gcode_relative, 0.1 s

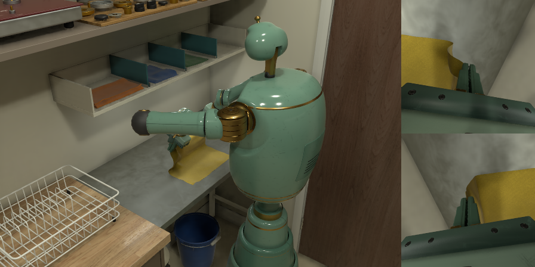R 455 -165 989, 47 1 -88, -88 0 -47, 2. L 457 104 990, 47 0 -88, 88 0 47, 2. Base. Camera -619 1250 1919, 54 -69 -48, -79 -62 -1

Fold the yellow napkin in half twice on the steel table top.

T1 G91 G1 X-6.9 Y-0.1 Z1.5 A0.1 B-0.5 C0.0 S4.2
T2 G91 G1 X-5.6 Y0.7 Z-1.0 A0.1 B-0.2 C0.0 S3.0
